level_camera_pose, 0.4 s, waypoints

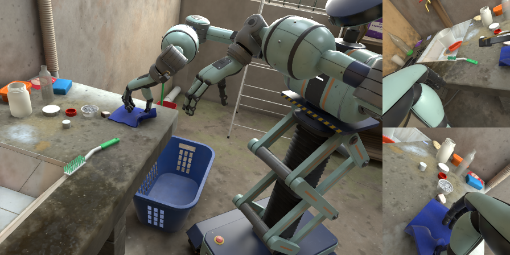R -117 494 864, 0 100 -1, -98 1 21, 40, tips 15 17 124, 21 72 125, 4 72 125, -13 72 122. L 87 355 691, 0 100 0, 88 0 48, 96, tips 15 12 123, 21 -106 124, 4 -106 125, -13 -107 122. Camera 1343, 7 53 85, 99 -13 0
R471624466500600499402501521040t500500500i500500500m500500500r500500500 L522589423500600500588500548096t500500500i500500500m500500500r500500500

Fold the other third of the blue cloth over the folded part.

R465617469500600499402501521035t500505500
